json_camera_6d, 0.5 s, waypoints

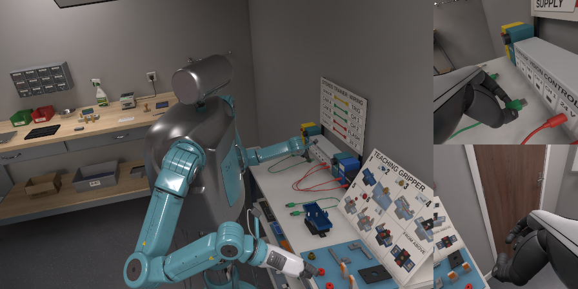R 229 310 813, 63 34 70, 65 26 -71, 12, tips 17 28 106, 18 66 108, 6 43 74. L 482 80 1651, 60 66 45, 19 42 -88, 4, tips 16 -34 124, 16 -60 125, 7 -45 63. Base. Camera 933, -13 -88 -45
{"right": {"position": [0.229, 0.310, 0.813], "rotation": [0.426, -0.903, 0.055, 0.650, 0.263, -0.713], "gripper": 0.012, "thumb": [0.017, 0.028, 0.106], "index": [0.018, 0.066, 0.108], "middle": [0.006, 0.043, 0.074]}, "left": {"position": [0.482, 0.080, 1.651], "rotation": [0.778, -0.616, -0.127, 0.192, 0.425, -0.885], "gripper": 0.004, "thumb": [0.016, -0.034, 0.124], "index": [0.016, -0.060, 0.125], "middle": [0.007, -0.045, 0.063]}, "base": [0.000, 0.000, 0.000]}

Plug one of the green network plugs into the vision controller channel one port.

{"right": {"position": [0.229, 0.310, 0.813], "rotation": [0.426, -0.903, 0.055, 0.650, 0.263, -0.713], "gripper": 0.012, "thumb": [0.017, 0.027, 0.106], "index": [0.018, 0.066, 0.108], "middle": [0.006, 0.044, 0.074]}, "left": {"position": [0.504, 0.084, 1.649], "rotation": [0.782, -0.610, -0.125, 0.189, 0.424, -0.886], "gripper": 0.000, "thumb": [0.016, -0.046, 0.120], "index": [0.018, -0.048, 0.121], "middle": [0.007, -0.045, 0.063]}, "base": [0.000, 0.000, 0.000]}
